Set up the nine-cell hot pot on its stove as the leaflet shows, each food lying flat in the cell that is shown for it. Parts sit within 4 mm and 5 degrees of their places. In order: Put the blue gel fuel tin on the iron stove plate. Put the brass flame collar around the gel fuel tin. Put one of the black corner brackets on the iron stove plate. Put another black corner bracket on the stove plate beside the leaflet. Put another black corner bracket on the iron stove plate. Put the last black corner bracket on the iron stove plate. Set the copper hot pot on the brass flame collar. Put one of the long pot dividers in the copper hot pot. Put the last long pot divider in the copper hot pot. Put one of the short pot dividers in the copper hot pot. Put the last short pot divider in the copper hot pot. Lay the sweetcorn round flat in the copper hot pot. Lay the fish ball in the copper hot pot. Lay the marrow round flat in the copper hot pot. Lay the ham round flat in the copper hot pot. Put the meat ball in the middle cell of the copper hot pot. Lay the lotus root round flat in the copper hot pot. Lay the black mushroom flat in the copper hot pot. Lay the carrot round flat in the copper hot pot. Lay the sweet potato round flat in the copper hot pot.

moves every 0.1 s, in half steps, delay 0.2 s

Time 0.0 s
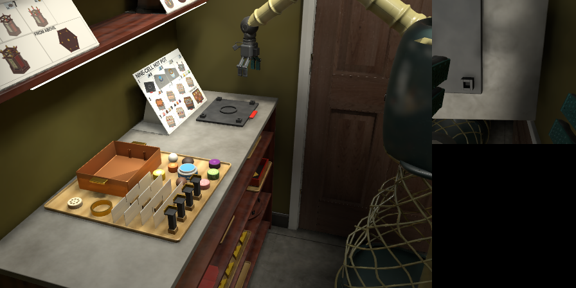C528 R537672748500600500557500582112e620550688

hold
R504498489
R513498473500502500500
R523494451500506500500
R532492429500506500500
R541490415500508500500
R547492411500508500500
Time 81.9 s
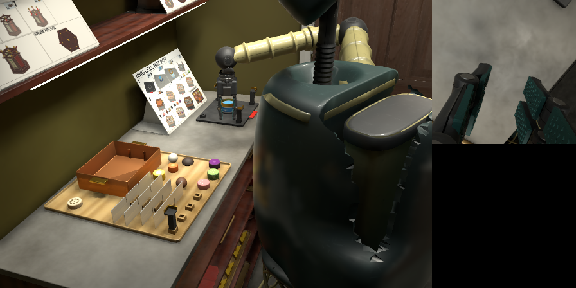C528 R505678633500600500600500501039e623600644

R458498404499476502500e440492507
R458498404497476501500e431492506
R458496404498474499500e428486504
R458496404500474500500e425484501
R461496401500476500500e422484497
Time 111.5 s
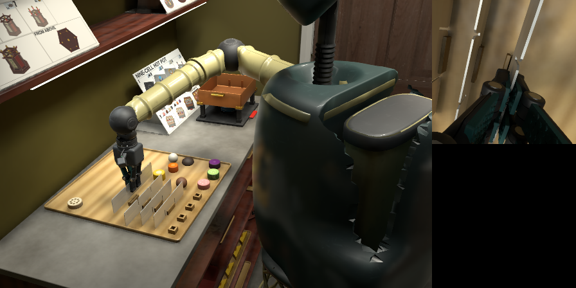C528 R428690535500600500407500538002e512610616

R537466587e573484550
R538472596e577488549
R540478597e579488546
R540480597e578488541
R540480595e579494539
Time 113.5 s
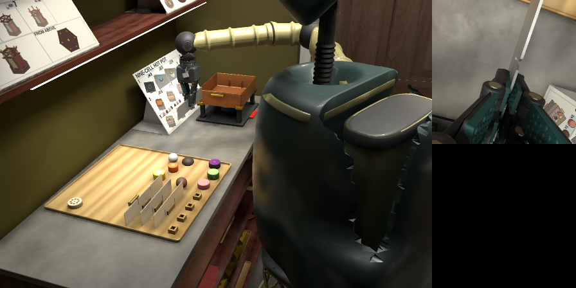C528 R473661642500600500407501536002e593602647

R538476594e532498500
R538476594e530498499
R538476594e526500499
R540478595
R538480596
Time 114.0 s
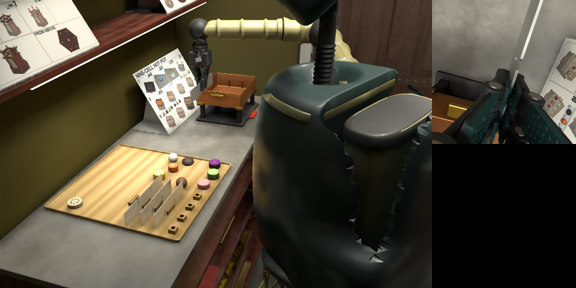C528 R483655667500600500407500536002e600602647

R538478594e509498499
R538478590502498501500e506502500
R540480591e502500501
R538488590e497502501
R533502586e491502501
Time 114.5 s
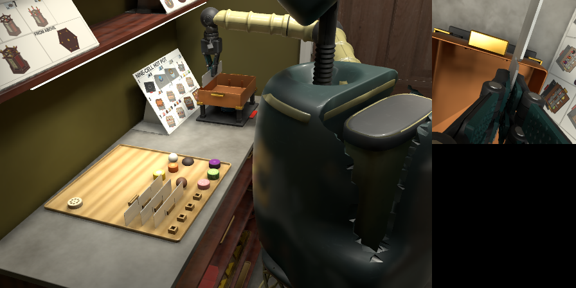C528 R494650693500600499406500535002e604601647

R526524570e490512503
R519542550e494522504
R511548528
R501540509
R496522499
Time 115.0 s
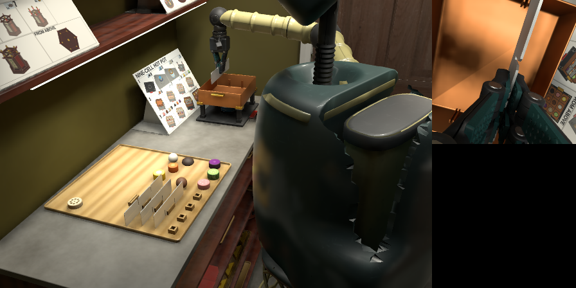C528 R502656713500600500406500535002e603604647

hold
hold
hold
hold
hold
R500496496
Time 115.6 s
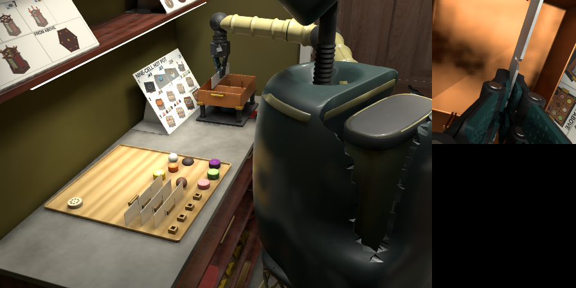C528 R502660713500600500406500535002e603606647

R498496495
hold
hold
hold
R500506500
R499516502
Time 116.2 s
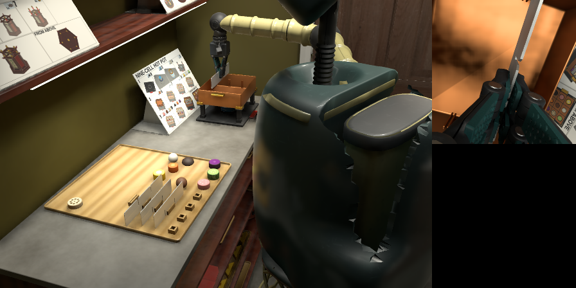C528 R502660713500600500406500535002e603606647

R500528500
R501536498
R501532498e500522504
R501520498e499514504
R501510498e499504502
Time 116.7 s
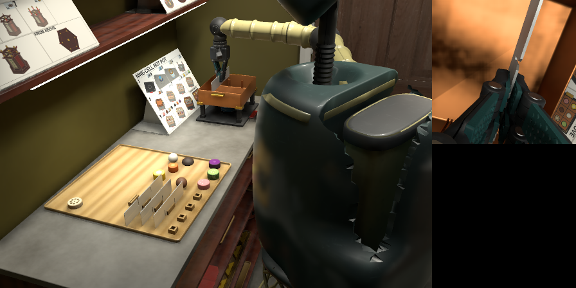C528 R502666713500600500406500535002e603608648

hold
R501500496
R503502497
R505502498
R506500496498500499500
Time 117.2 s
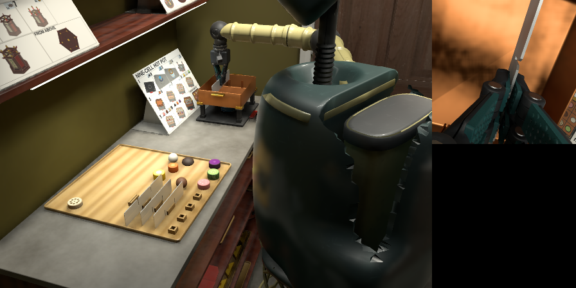C528 R502669713501600501406500535002e603610648

hold
hold
R496500499
R494504500
R494502500
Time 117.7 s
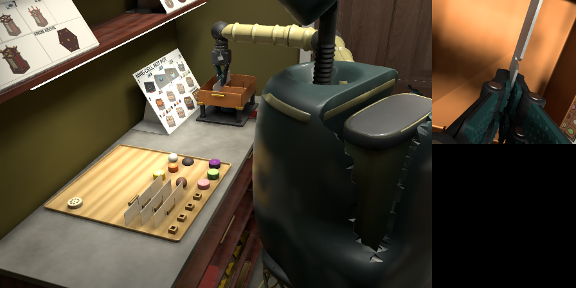C528 R503670713500600500406500535002e604610648

hold
hold
R499510497
R499524497
R499532497
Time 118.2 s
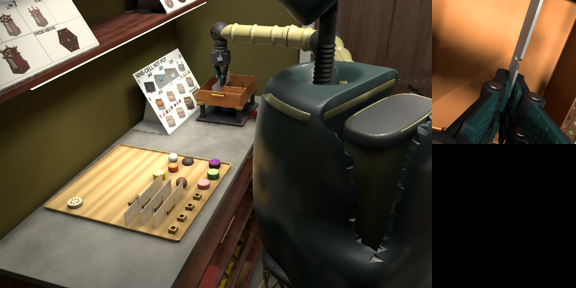C528 R503671713500600499406501535002e603610648

R499530497
R499520497e499514502
R499510497500500500514
R498502499500500500509
R498500499
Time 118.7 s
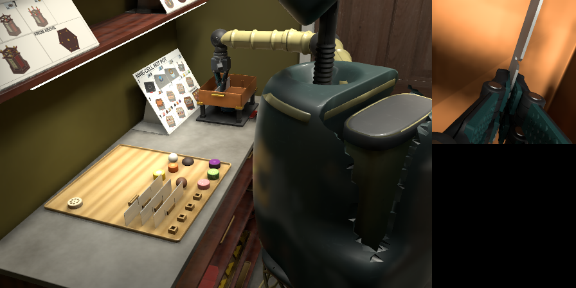C528 R503678713501600500406501535002e603613648

hold
hold
hold
hold
R499498497
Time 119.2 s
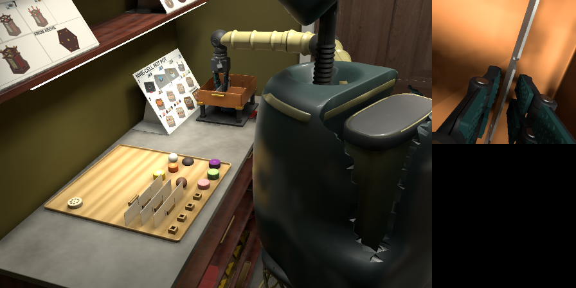C528 R502679713501600500406501535016e603614648

R499494497
R499476497
R499456497
R498434495e501480498
R496424488
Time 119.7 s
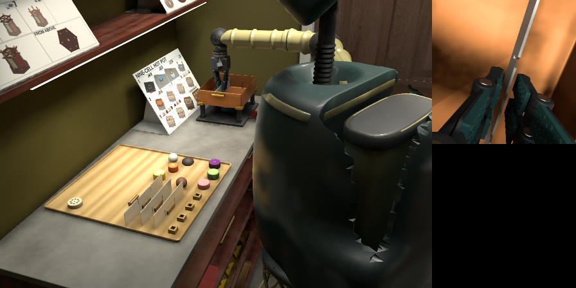C528 R502675713501600500406501535015e603613648

R489430468
R479442443
R471468420e510484497
R468490406e511494498
R466506401e509500499
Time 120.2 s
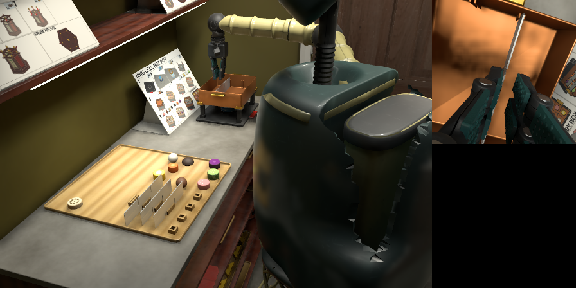C528 R499658704500600500406500535015e605605647

R463510397e504502500
R463512396e496500500
R464512398498502499511e491502501
R463512397e485498501
R460512399e480500501
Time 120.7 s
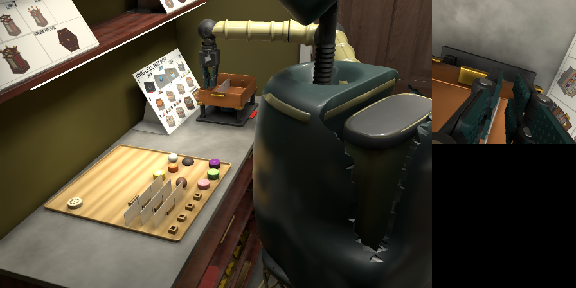C528 R490660676501600500407501535015e606604647

R460514399e474498501
R460514399e468496500
R461514395e468498500
R461514390e461498500
R463512396e458498499
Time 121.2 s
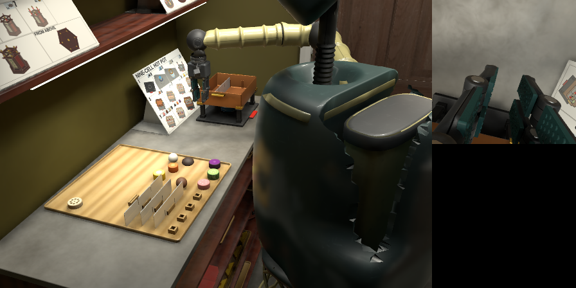C528 R479664649501600500407501536026e600603647

R463510396e456496498
R463512396e448498497
R461514397e442496495
R462516399e436500492
R464514398e439498491
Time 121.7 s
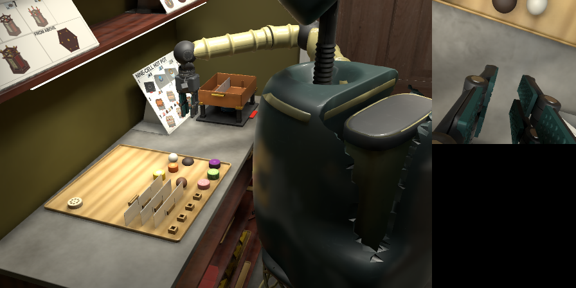C528 R469667620501600500407501536026e587602647

R464516400e435500490
R464516400e430500486
R464516400e427500483
R464514400e426500480
R464510400499502502500e423502477
